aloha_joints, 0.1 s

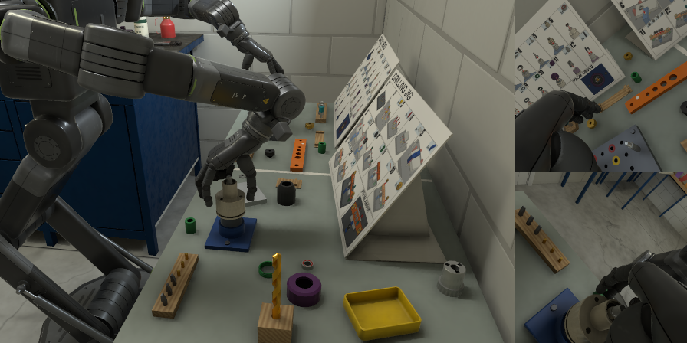R joints 89 32 -109 74 109 -104 -156, 434 -252 894, -1 0 -100, -96 -28 0, 67, tips 15 6 125, 24 88 126, 6 88 126, -10 40 66, -21 39 59. L joints 73 71 -78 127 50 -70 62, 429 272 971, 0 0 -100, -100 0 0, 96, tips 15 12 123, 21 -106 124, 4 -106 125, -13 -107 122, -28 -104 102. Torso joints 326. Base. Camera 589 -980 1334, -12 88 -46, 99 13 -1
[1.277, 1.231, -1.356, 2.220, 0.880, -1.225, 1.079, 1.00, 0.015, 0.012, 0.123, 0.021, -0.106, 0.124, 0.004, -0.106, 0.125, -0.013, -0.107, 0.122, -0.028, -0.104, 0.102, 1.552, 0.566, -1.897, 1.288, 1.907, -1.821, -2.727, 0.70, 0.015, 0.006, 0.125, 0.024, 0.088, 0.126, 0.006, 0.088, 0.126, -0.010, 0.040, 0.066, -0.021, 0.039, 0.059, 0.326, 0.000, 0.000, 0.000]

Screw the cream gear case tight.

[1.276, 1.230, -1.357, 2.218, 0.880, -1.224, 1.079, 1.00, 0.015, 0.012, 0.123, 0.021, -0.106, 0.124, 0.004, -0.106, 0.125, -0.013, -0.107, 0.122, -0.028, -0.104, 0.102, 1.553, 0.563, -1.900, 1.291, 1.897, -1.820, -2.729, 0.70, 0.015, 0.005, 0.125, 0.024, 0.088, 0.126, 0.006, 0.088, 0.126, -0.010, 0.040, 0.066, -0.021, 0.039, 0.059, 0.326, 0.000, 0.000, 0.000]
